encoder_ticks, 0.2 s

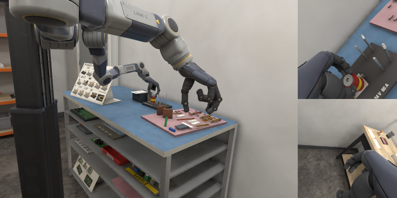R joints 65 97 -94 113 64 -60 58, 491 -240 257, 1 0 -100, 100 0 1, 49, tips 15 14 125, 24 79 126, 6 78 125, -10 40 66, -21 40 60. L joints 90 45 -47 62 50 -62 -31, 384 661 79, 1 0 -100, -93 -37 -1, 27, tips 17 -26 124, 24 -66 125, 6 -69 126, -9 -40 59, -21 -40 54. Torso joints 701. Base. Camera 344 -817 428, 0 97 -25, 100 0 4
2786,3156,975,3332,2775,1365,2704,49,15,14,125,24,79,126,6,78,125,-10,40,66,-21,40,60,3067,2565,1509,2749,2620,1341,1695,27,17,-26,124,24,-66,125,6,-69,126,-9,-40,59,-21,-40,54,701,0,0,2048

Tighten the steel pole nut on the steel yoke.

2785,3156,975,3331,2776,1365,2703,49,15,14,124,24,79,126,6,78,125,-10,40,66,-22,40,59,3048,2505,1511,2845,2359,1352,2073,35,16,-23,124,24,-72,125,6,-73,126,-9,-40,62,-21,-39,58,701,0,0,2048
